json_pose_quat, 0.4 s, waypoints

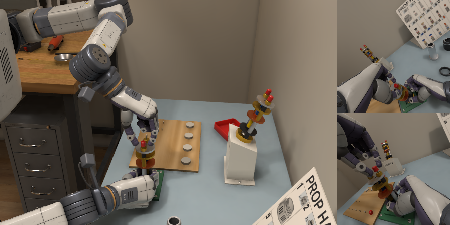R 539 -107 864, 5 93 -36, 99 -1 12, 8, tips 22 30 124, 17 63 125, 6 43 72, -10 40 65, -21 39 58. L 537 -119 976, 7 0 -100, -100 0 -7, 11, tips 15 -28 125, 15 -65 126, 6 -44 74, -10 -40 66, -21 -39 60. Base. Camera 677 -840 1475, -9 86 -50, 99 11 1
{"right": {"position": [0.539, -0.107, 0.864], "rotation": [0.362, -0.561, -0.603, -0.437], "gripper": 0.008, "thumb": [0.022, 0.030, 0.124], "index": [0.017, 0.063, 0.125], "middle": [0.006, 0.043, 0.072], "ring": [-0.010, 0.040, 0.065], "little": [-0.021, 0.039, 0.058]}, "left": {"position": [0.537, -0.119, 0.976], "rotation": [0.024, -0.706, 0.708, -0.024], "gripper": 0.011, "thumb": [0.015, -0.028, 0.125], "index": [0.015, -0.065, 0.126], "middle": [0.006, -0.044, 0.074], "ring": [-0.010, -0.040, 0.066], "little": [-0.021, -0.039, 0.060]}, "base": [0.000, 0.000, 0.000]}

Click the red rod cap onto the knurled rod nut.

{"right": {"position": [0.539, -0.106, 0.851], "rotation": [0.364, -0.566, -0.604, -0.426], "thumb": [0.015, 0.030, 0.124], "index": [0.015, 0.063, 0.125], "ring": [-0.010, 0.040, 0.064]}, "left": {"position": [0.540, -0.119, 0.974], "rotation": [0.023, -0.705, 0.708, -0.023], "gripper": 0.002, "thumb": [0.015, -0.034, 0.125], "index": [0.015, -0.058, 0.126], "middle": [0.006, -0.043, 0.074], "little": [-0.021, -0.039, 0.059]}}
